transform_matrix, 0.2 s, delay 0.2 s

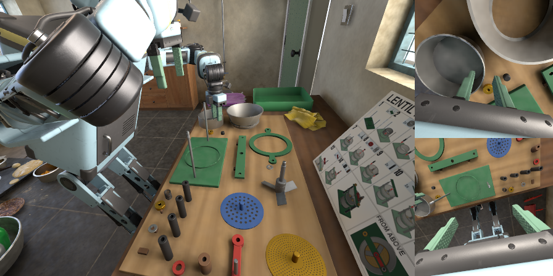R 355 -85 1156, 1 0 -100, -4 -100 0, 110. L 407 254 879, 0 0 -100, 64 -76 0, 36. Base. Camera 555 -554 1265, -21 83 -52, 98 20 -9
right matrix: 0.999 -0.040 0.008 0.355 -0.040 -0.999 0.000 -0.085 0.008 0.000 -1.000 1.156; gripper: 0.110
left matrix: 0.764 0.645 -0.004 0.407 0.645 -0.764 -0.005 0.254 -0.006 0.001 -1.000 0.879; gripper: 0.036
base: 0.000 0.000 0.000

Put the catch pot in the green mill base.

right matrix: 0.957 -0.283 0.058 0.352 -0.283 -0.959 -0.020 -0.105 0.062 0.003 -0.998 1.137
left matrix: 0.765 0.644 0.003 0.407 0.644 -0.765 0.001 0.254 0.003 0.001 -1.000 0.857; gripper: 0.003
